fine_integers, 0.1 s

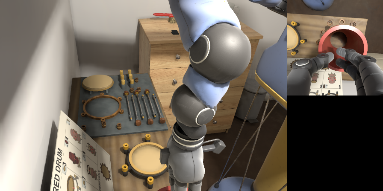R 650 278 273, -1 0 -100, 4 100 0, 4, tips 0 -14 177, 15 12 178, -15 13 178. Base. Camera 810 571 782, -19 -79 -58, -98 21 3
65029,27791,27313,-573,-31352,-62,389,0,-1415,17684,1517,1188,17797,-1517,1261,17793,0,0,0

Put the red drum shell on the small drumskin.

64879,30215,26778,-579,-31415,-181,413,0,-1393,17649,1517,1260,17807,-1517,1295,17806,-1,1,2
